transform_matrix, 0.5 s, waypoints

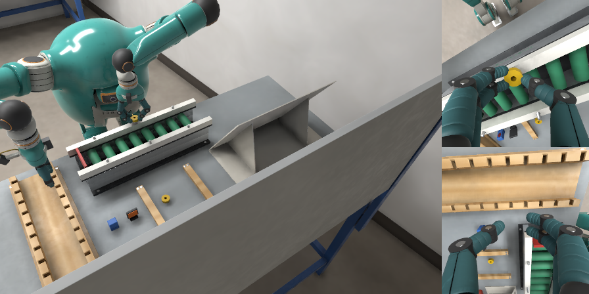R 481 -320 184, 1 0 -100, -100 -2 -1, 31, tips 0 -25 145, 12 24 146, -12 24 146. L 332 1 136, -1 0 -100, 49 87 0, 16, tips 0 16 144, 12 -18 146, -12 -16 146. Base. Camera 1206 -263 984, -53 39 -75, 55 84 5
right matrix: 0.015 -1.000 0.008 0.481 -1.000 -0.015 0.000 -0.320 0.000 -0.008 -1.000 0.184; gripper: 0.031; thumb: 0.000 -0.025 0.145; index: 0.012 0.024 0.146; middle: -0.012 0.024 0.146
left matrix: -0.869 0.495 -0.009 0.332 0.495 0.869 0.005 0.001 0.011 0.000 -1.000 0.136; gripper: 0.016; thumb: 0.000 0.016 0.144; index: 0.012 -0.018 0.146; middle: -0.012 -0.016 0.146
base: 0.000 0.000 0.000

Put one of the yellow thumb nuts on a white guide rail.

right matrix: 0.015 -1.000 0.008 0.481 -1.000 -0.015 0.000 -0.320 0.000 -0.008 -1.000 0.183; thumb: 0.000 -0.025 0.146; middle: -0.012 0.023 0.146
left matrix: -0.663 0.748 -0.006 0.332 0.748 0.663 0.005 0.000 0.008 -0.001 -1.000 0.130; gripper: 0.001; thumb: 0.000 -0.002 0.136; index: 0.012 -0.002 0.140; middle: -0.012 -0.001 0.141
